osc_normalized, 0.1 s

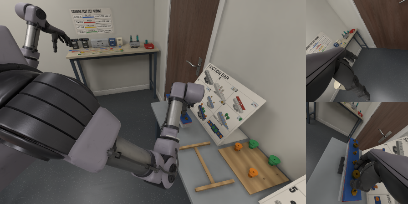R 551 -363 103, -1 -1 -100, 97 25 -1, 34, tips 15 22 124, 23 71 125, 5 71 125, -11 40 64, -27 38 57. L 592 425 346, 0 0 -100, -100 0 0, 96, tips 15 12 123, 26 -105 124, 5 -106 125, -16 -106 122, -40 -102 103. Base. Camera -51 -409 623, 74 27 -62, 35 -94 1

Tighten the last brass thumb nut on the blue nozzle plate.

[-0.002, -0.001, 0.000, 0.004, -0.003, 0.326, 0.29, -0.001, 0.008, 0.000, 0.000, 0.000, 0.000, 0.000, 0.000, 0.000, 0.000, 0.000, 0.000, 0.000, 0.000, 0.000, 0.000, 0.000, 0.000, 0.000, 0.000, 0.000, -1.00, 0.000, 0.000, 0.000, 0.000, 0.000, 0.000, 0.000, 0.000, 0.000, 0.000, 0.000, 0.000, 0.000, 0.000, 0.000, 0.000, 0.000, 0.000]
